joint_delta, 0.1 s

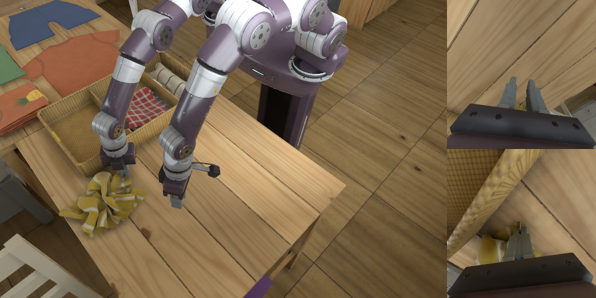R joints -13 80 8 45 -4 45 -38, 599 -72 14, 6 -4 -100, -81 58 -7, 3. L joints -3 46 27 72 -1 27 -51, 554 164 95, 14 0 -99, 81 57 11, 24. Torso joints 770. Base. Camera 734 536 831, -42 -44 -79, -72 69 -1

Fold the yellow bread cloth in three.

R500503501498494496504497 L500501499499500501500500 B500500500
